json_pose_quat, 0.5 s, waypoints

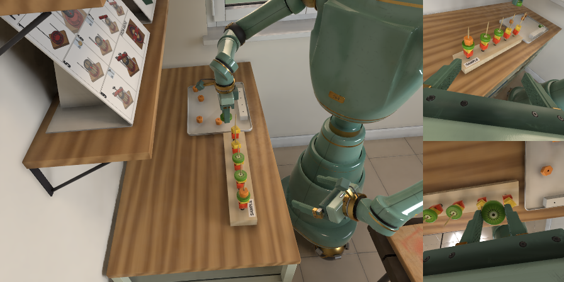R 438 -250 969, 0 0 -100, -55 -83 0, 40. L 487 162 972, 5 -89 -45, -100 -5 0, 110. Camera 986 400 1719, -41 -56 -72, -77 64 -6
{"right": {"position": [0.438, -0.250, 0.969], "rotation": [0.001, -0.958, 0.288, 0.002], "gripper": 0.040}, "left": {"position": [0.487, 0.162, 0.972], "rotation": [0.359, 0.619, -0.587, 0.379], "gripper": 0.110}}

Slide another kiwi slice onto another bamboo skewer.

{"right": {"position": [0.457, -0.217, 0.968], "rotation": [0.002, -0.945, 0.326, -0.003], "gripper": 0.039}, "left": {"position": [0.486, 0.162, 0.972]}}
